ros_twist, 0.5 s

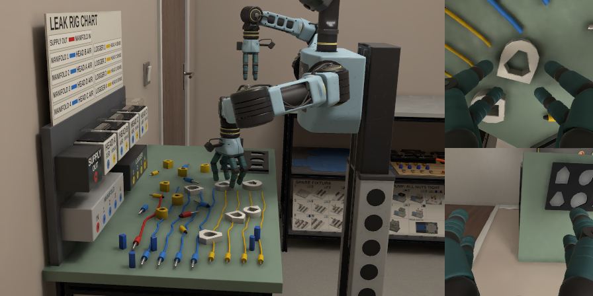R 274 -388 286, 0 0 -100, 0 100 0, 112, tips 19 -66 131, 19 66 131, -19 66 131, -19 -66 131. L 342 110 28, 1 0 -100, 65 -76 0, 57, tips 19 36 131, 19 -37 131, -19 -28 131, -19 28 131. Base. Camera 326 1698 542, 2 -97 -25, -100 -3 2

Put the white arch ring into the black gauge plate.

right_twist: {linear: {x: 0.000, y: 0.000, z: 0.000}, angular: {x: 0.00, y: 0.00, z: 0.00}}
right_gripper: {position: 0.112}
right_thumb: {thumb_x: 0.000, thumb_y: 0.000, thumb_z: 0.000}
right_index: {index_x: 0.000, index_y: 0.000, index_z: 0.000}
right_middle: {middle_x: 0.000, middle_y: 0.000, middle_z: 0.000}
right_ring: {ring_x: 0.000, ring_y: 0.000, ring_z: 0.000}
left_twist: {linear: {x: 0.020, y: 0.019, z: 0.003}, angular: {x: -0.01, y: 0.01, z: -0.56}}
left_gripper: {position: 0.057}
left_thumb: {thumb_x: 0.000, thumb_y: -0.003, thumb_z: 0.001}
left_index: {index_x: 0.000, index_y: 0.004, index_z: 0.000}
left_middle: {middle_x: 0.000, middle_y: -0.002, middle_z: -0.001}
left_ring: {ring_x: 0.000, ring_y: 0.002, ring_z: 0.000}
cmd_vel: {linear: {x: 0.000, y: 0.000}, angular: {z: 0.000}}
